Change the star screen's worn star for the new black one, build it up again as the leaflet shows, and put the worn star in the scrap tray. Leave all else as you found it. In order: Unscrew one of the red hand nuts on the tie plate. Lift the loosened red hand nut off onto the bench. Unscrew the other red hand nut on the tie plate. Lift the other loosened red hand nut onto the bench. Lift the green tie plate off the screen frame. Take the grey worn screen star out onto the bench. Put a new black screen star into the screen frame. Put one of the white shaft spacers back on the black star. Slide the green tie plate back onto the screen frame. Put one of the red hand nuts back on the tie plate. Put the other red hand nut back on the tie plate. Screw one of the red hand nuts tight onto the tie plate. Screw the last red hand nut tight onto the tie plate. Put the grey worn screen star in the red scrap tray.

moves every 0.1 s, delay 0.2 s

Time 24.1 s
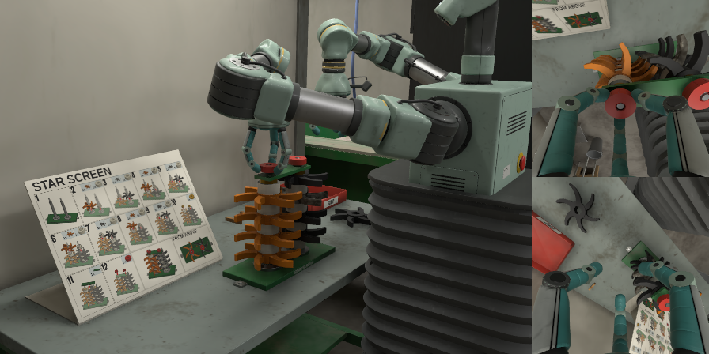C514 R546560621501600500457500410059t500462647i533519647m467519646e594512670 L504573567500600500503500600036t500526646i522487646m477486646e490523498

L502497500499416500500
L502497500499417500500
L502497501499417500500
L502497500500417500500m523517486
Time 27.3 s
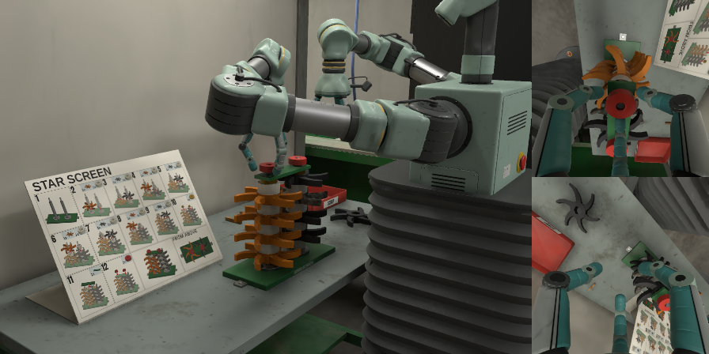C514 R546560621501600500457500410059t500462647i533519647m467519646e594512670 L504572566500600500404500529054t500535646i530482646m470482646e489528500

L501498500501584500500
L501498500501584500500
L501499500500583500500
L502499500500583500500
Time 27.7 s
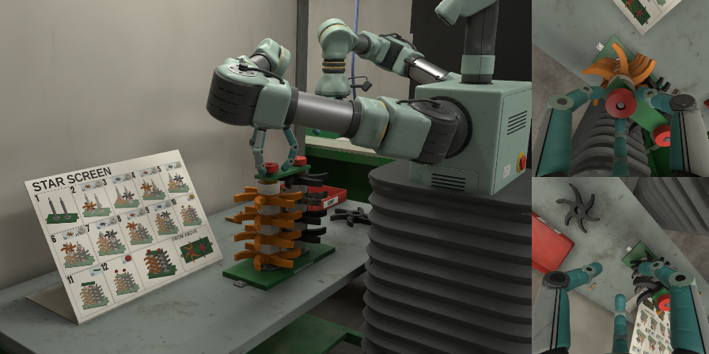C514 R546560621500600500457500410059t500462647i533519647m467519646e594512670 L504572566500600500453500588054t500535646i530482646m470482646e490525499

L502498500500583500500
L502498500500583500500
L501498500500583500500
L501499500500583500500
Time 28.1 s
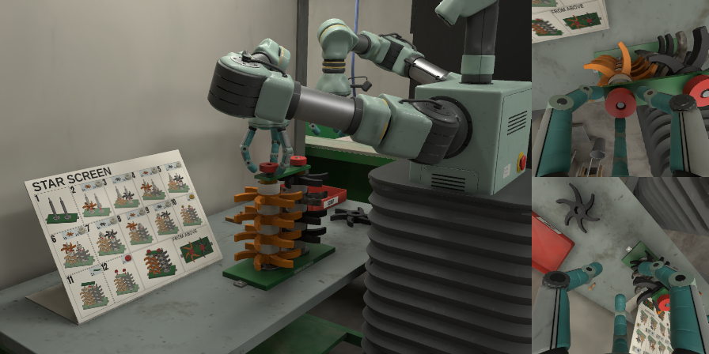C514 R546560621500600500457500410059t500462647i533519647m467519646e594512670 L504572566500600500549500587054t500535646i530482646m470482646e491520498

L501498500501583500500
L502499501501579500500t500497500i497502500m503502500
L502499500500555500500t500489500i490506500m510506500
L502499500500524500500t500489500
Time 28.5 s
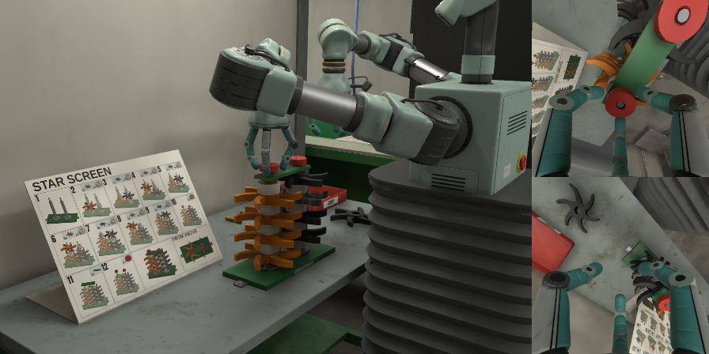C514 R546560621500600500457500410059t500462647i533519647m467519646e594512670 L504572566500600500596500527054t500535646i530482646m470482646e491518498

L502498500500484500500t500498499i497502499m503502499
L501498500500452500500t500493497i489507495m509506496
L501499500500431500500t500487494i481511490m517510491
L501499500500421500500t500485494i480511491m518511491
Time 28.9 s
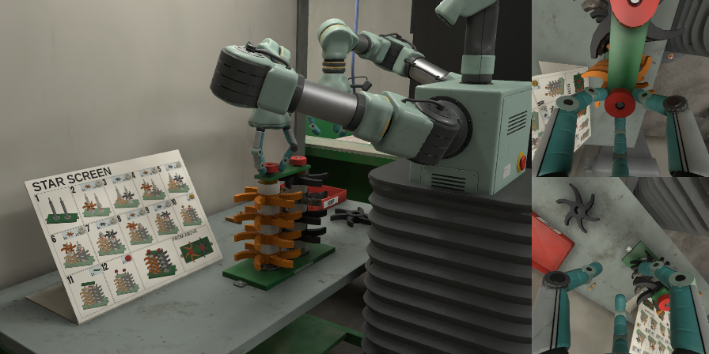C514 R546560621500600500457500410059t500462647i533519647m467519646e594512670 L504572566500600500599500512040t500528646i525486646m477486646e492517497

L502498500500418500500t500483493i479511490m519512490
L502498500500417500500t500481492i477513488m521513488
L501498500500417500500t500480491i476513487m522513487
L501498500499417500500
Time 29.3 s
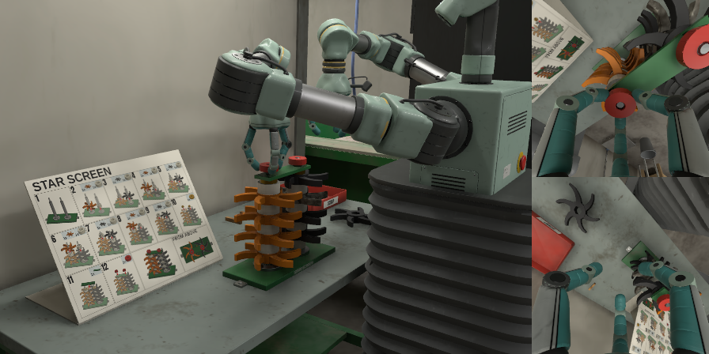C514 R546560621500600500457500410059t500462647i533519647m467519646e594512670 L504572566500600500556499583037t500527646i523487646m478487645e491521498

L501498500499417500500m522513488
L501497500499416500500
L501497499500416500500
L501498499500416501500
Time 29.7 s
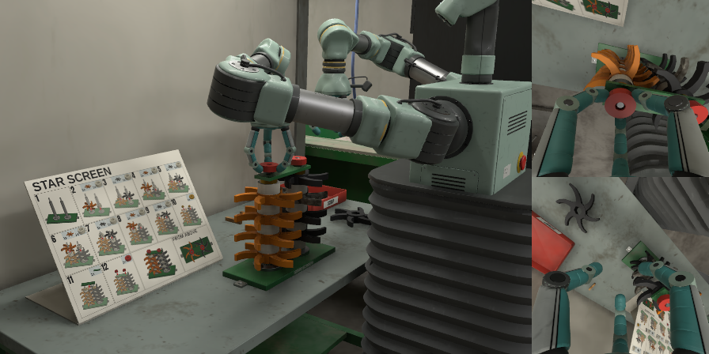C514 R546560621500600500457500410059t500462647i533519647m467519646e594512670 L504572566500600500481500598036t500527645i523487645m478488645e490523498

L501498499500417501500i477515487
L501498499499417500500
L501498499500417500500
L501498499500416500500
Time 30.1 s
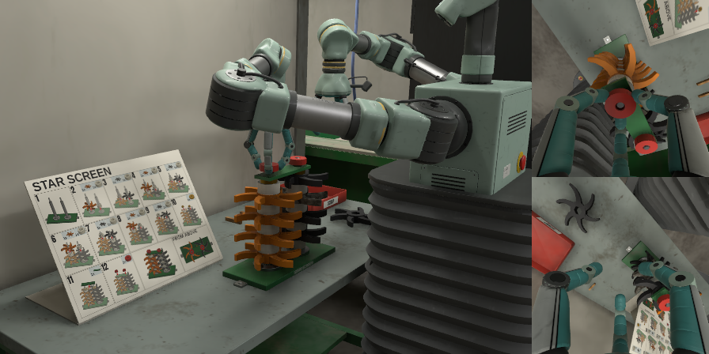C514 R546560621500600500457500410059t500462647i533519647m467519646e594512670 L504572567500600500411500546036t500527645i522486645m478488645e489527499

L502498499500416500500
L502498499500416500500
L502498499500417500500
L502498499500417500500
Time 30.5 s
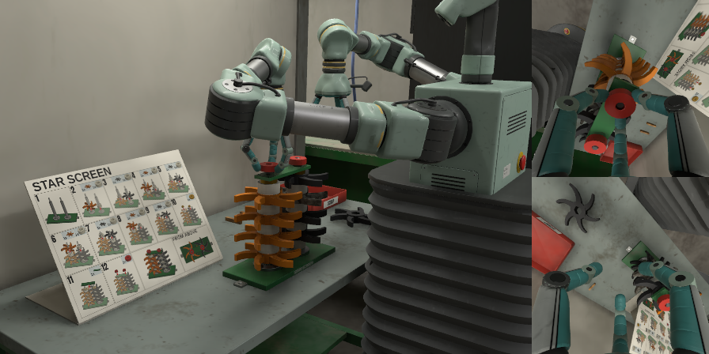C514 R546560621500600500457500410059t500462647i533519647m467519646e594512670 L504572567500600500414500449036t500526645i523486645m478487645e488532501

L502498499500417500500
L502498499500421499500
L502498499500441499500t500481492i478516487
hold
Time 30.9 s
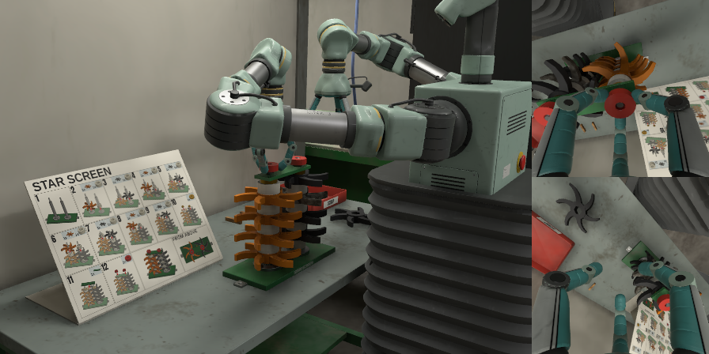C514 R546560621500600500457500410059t500462647i533519647m467519646e594512670 L504572567500600500475500403036t500526645i523486645m478487645e487536502

hold
hold
hold
hold
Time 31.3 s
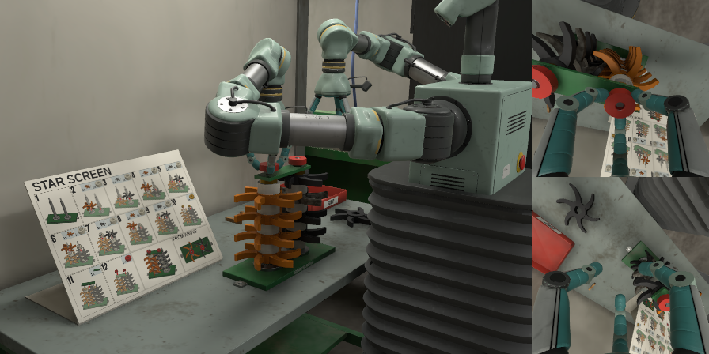C514 R546560621500600500457500410059t500462647i533519647m467519646e594512670 L504572567500600500515500401036t500526645i523487646m478487645e487539504

L502498499500503500500t500486494i482512491m517511491
L502498499500510500500t500495499i494504498m506504498
L502498499500531500500t500501500i501500500m499500500
L502498500500554500500t500502500i502500500m499499500
L502499500500572500500t500503500i503500500m498498500
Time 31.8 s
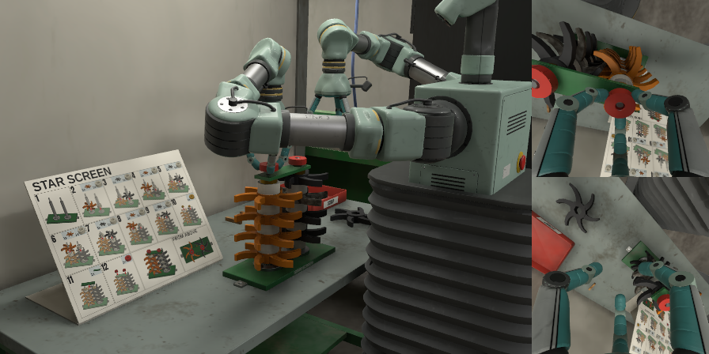C514 R546560621500600500457500410059t500462647i533519647m467519646e594512670 L504572567500600500513500401037t500527645i523486646m478487646e487539503

L502499500500580501500t500504500i503499500m498498500
L502499500500582501500t500505500i504498500m495496500
L502498500500583500500t500504500m495497500
L502498500500583500500t500503501
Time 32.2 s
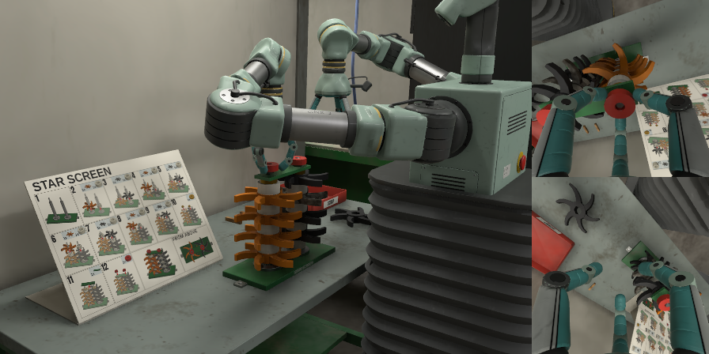C514 R546560621500600500457500410059t500462647i533519647m467519646e594512670 L504572566500600500450500413044t500530646i526485646m474485646e487535502

L501498501500583500500i502499500m498499500
L501498500500583500500
L501499500500583500500
L502499500500583500500
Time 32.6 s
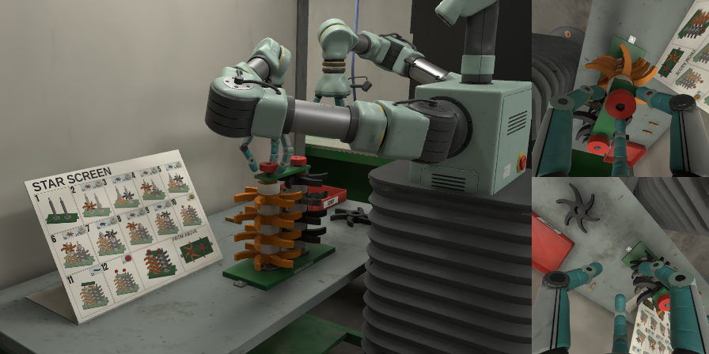C514 R546560621500600500457500410059t500462647i533519647m467519646e594512670 L504572566500600500400500495054t500534646i530483646m469482646e489528500

L502498500500583500500
L502498500501583500500
L501498500500584500500
L501499500501584500500
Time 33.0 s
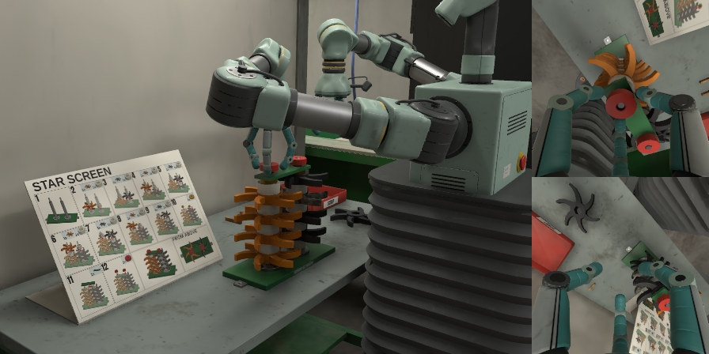C514 R546560621501600500457500410059t500462647i533519647m467519646e594512670 L504572566500600500426500567054t500535647i530482646m469482646e489525499

L501499500500583500500
L502499500500583500500
L502498500500583500500
L502498500500583500500
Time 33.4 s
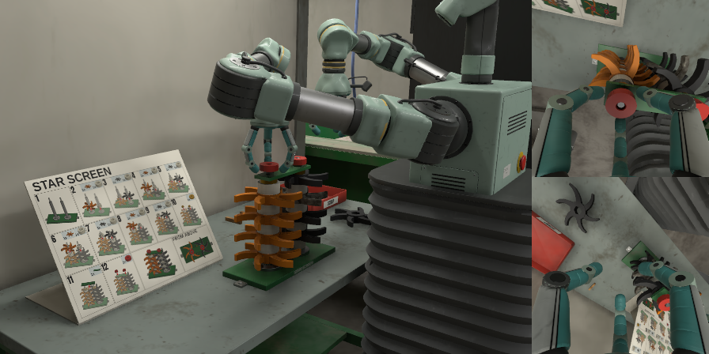C514 R546560621500600500457500410059t500462647i533519647m467519646e594512670 L504572566500600500518500598054t500535647i530482646m469482646e491521498

L502498500500583500500
L501499500500583500500
L501498500500579500500t500496500i497502500m503502500
L501499501500555500500t500488500i490506500m510506500
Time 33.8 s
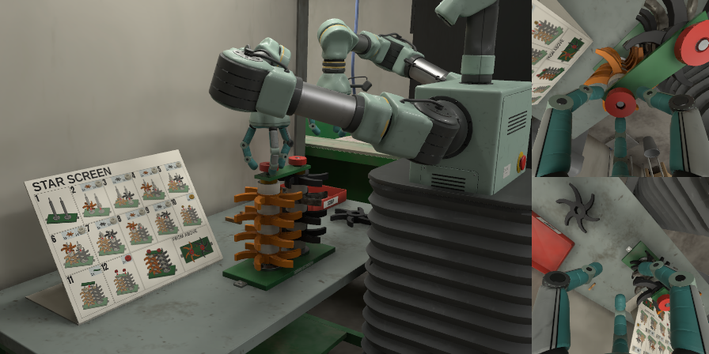C514 R546560621500600500457500410059t500462647i533519647m467519646e594512670 L504572566500600500582500557054t500535647i530482646m469482646e491518498

L502498501500524500500
L502499500500484500500t500495500i492505500m508505500
L501498500500452500500i499501500m501500500
L501499500500431500500t500490496i489506495m511507495
